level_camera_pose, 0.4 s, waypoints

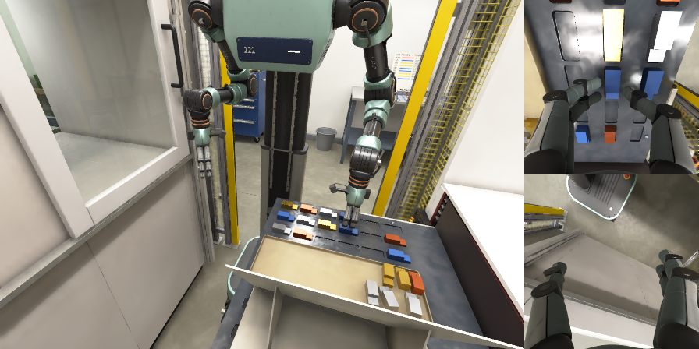R -204 427 794, 0 100 0, 22 0 -98, 126, tips 0 -75 146, 12 74 147, -12 74 147. L 309 555 640, 0 100 0, 33 0 95, 29, tips 0 24 145, 12 -22 146, -12 -22 147. Base. Camera 620, 1 51 86, 100 -2 0
R449607448500600500522500402126t500500500i500500500m500500500 L577639410500600500533500595029t500500500i500500500m500500500 B500500500

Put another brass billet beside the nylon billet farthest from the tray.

L581636398500600500569500573032t500501500i500498500m500498500
